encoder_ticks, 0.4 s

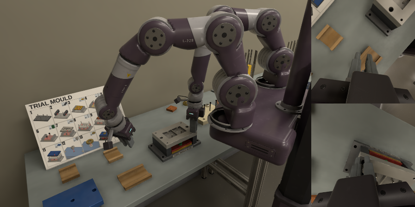R joints -42 27 44 100 2 9 -159, 295 23 94, 0 1 -100, -33 95 1, 8. L joints 37 18 61 69 33 46 -136, 393 335 148, 12 -39 -91, -96 -30 0, 14. Torso joints 854. Base. Camera -158 729 644, 63 -64 -44, -73 -68 -5
1573,2354,2547,3181,2068,2155,239,8,2473,2249,2747,2834,2420,2566,500,14,854,0,0,2048

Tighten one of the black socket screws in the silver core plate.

1574,2361,2535,3190,2063,2151,789,6,2472,2248,2747,2834,2420,2566,501,14,854,0,0,2048
